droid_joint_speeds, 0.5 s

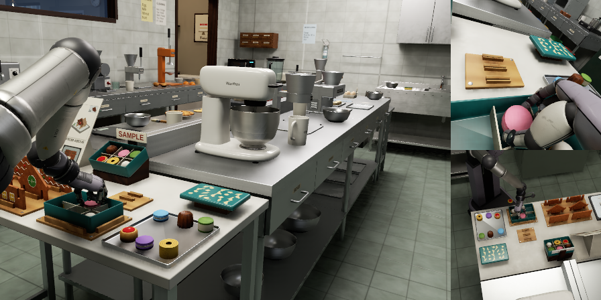R joints 120 15 28 99 74 59 -12, 569 -157 38, 38 10 -92, 26 -97 0, 24, tips 13 14 105, 12 62 105, 5 37 56, -8 35 50. Torso joints 789. Base. Camera -407 -485 441, 97 -2 -25, -1 -100 4

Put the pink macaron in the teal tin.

[-0.02, -0.01, 0.00, -0.01, -0.01, -0.01, 0.01, 0.89, 0.000, -0.008, 0.001, -0.002, 0.008, 0.001, 0.000, 0.000, 0.000, 0.000, 0.000, 0.000, 0.000, 0.000, 0.000, 0.000]
